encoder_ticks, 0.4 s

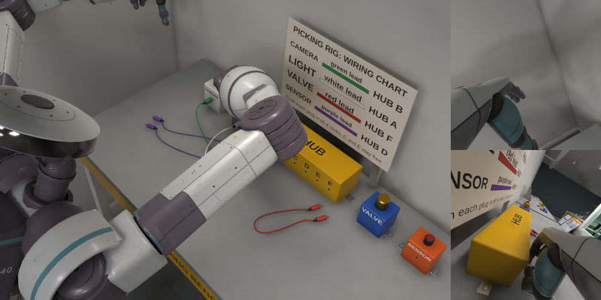R joints 139 7 -124 84 -84 105 -12, 762 -44 39, 8 -17 -98, -14 -98 16, 0, tips 20 44 133, 27 70 136, 9 56 78. L joints 148 58 -104 91 69 -115 112, 755 516 277, 1 0 -100, 0 -100 0, 119, tips 22 14 152, 30 -130 154, 6 -130 154. Torso joints 360. Base. Camera -36 -740 1209, 45 50 -74, 75 -66 0
3630,2125,638,3000,1094,3248,1911,0,20,44,133,27,70,136,9,56,78,3733,2710,865,3078,2831,745,3318,119,22,14,152,30,-130,154,6,-130,154,360,0,0,2048

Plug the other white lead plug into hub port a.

3628,2123,637,2990,1087,3244,1912,0,27,61,124,31,53,125,9,56,78,3732,2708,864,3075,2831,746,3317,119,22,14,152,30,-130,154,6,-130,154,360,0,0,2048
